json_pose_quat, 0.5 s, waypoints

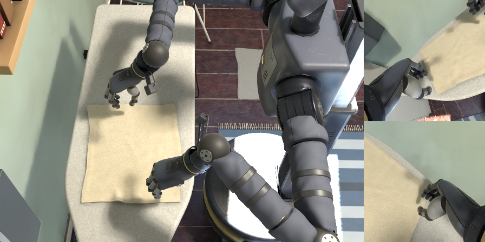R 546 74 939, 0 0 -100, 100 9 0, 28, tips 15 26 123, 21 68 125, 4 70 125, -12 68 122, -28 70 109. L 400 358 974, 0 0 -100, -100 -5 0, 33, tips 15 -23 124, 21 -71 125, 4 -71 125, -12 -72 122, -28 -73 109. Camera 362 862 2011, 1 -56 -83, -100 -2 0
{"right": {"position": [0.546, 0.074, 0.939], "rotation": [0.000, 0.673, 0.740, -0.001], "gripper": 0.028, "thumb": [0.015, 0.026, 0.123], "index": [0.021, 0.068, 0.125], "middle": [0.004, 0.070, 0.125], "ring": [-0.012, 0.068, 0.122], "little": [-0.028, 0.070, 0.109]}, "left": {"position": [0.400, 0.358, 0.974], "rotation": [0.000, -0.724, 0.690, 0.002], "gripper": 0.033, "thumb": [0.015, -0.023, 0.124], "index": [0.021, -0.071, 0.125], "middle": [0.004, -0.071, 0.125], "ring": [-0.012, -0.072, 0.122], "little": [-0.028, -0.073, 0.109]}}

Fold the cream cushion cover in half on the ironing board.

{"right": {"position": [0.413, 0.056, 0.956], "rotation": [0.002, 0.684, 0.729, -0.004], "gripper": 0.032, "thumb": [0.015, 0.023, 0.124], "index": [0.021, 0.071, 0.125], "middle": [0.004, 0.071, 0.125], "ring": [-0.012, 0.071, 0.122], "little": [-0.028, 0.074, 0.109]}, "left": {"position": [0.393, 0.339, 0.957], "rotation": [0.003, -0.731, 0.682, 0.001], "little": [-0.027, -0.073, 0.109]}}
